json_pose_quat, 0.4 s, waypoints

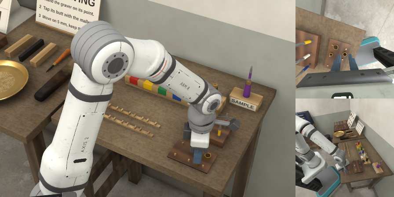R 248 -370 47, 0 1 -100, -97 25 0, 24. Base. Camera -566 -135 1039, 73 -8 -68, -12 -99 -1
{"arm": {"position": [0.248, -0.370, 0.047], "rotation": [0.002, -0.614, 0.789, 0.003], "gripper": 0.024}, "base": [0.000, 0.000, 0.000]}

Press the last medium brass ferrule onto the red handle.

{"arm": {"position": [0.247, -0.370, 0.033]}}
